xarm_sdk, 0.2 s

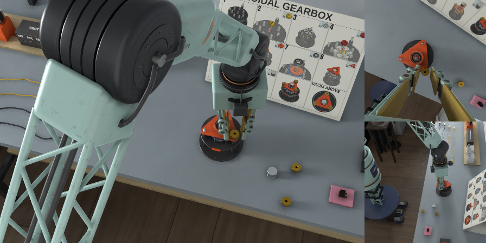R 771 -226 124, 0 0 -100, 30 -95 0, 32. Camera 158 -328 1204, 48 19 -86, 29 -96 -6
arm.set_servo_cartesian([771.2, -226.1, 124.1, -179.9, -0.1, 17.6])
arm.set_gripper_position(156)

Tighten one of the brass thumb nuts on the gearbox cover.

arm.set_servo_cartesian([770.5, -226.4, 124.2, -179.9, -0.1, 38.6])
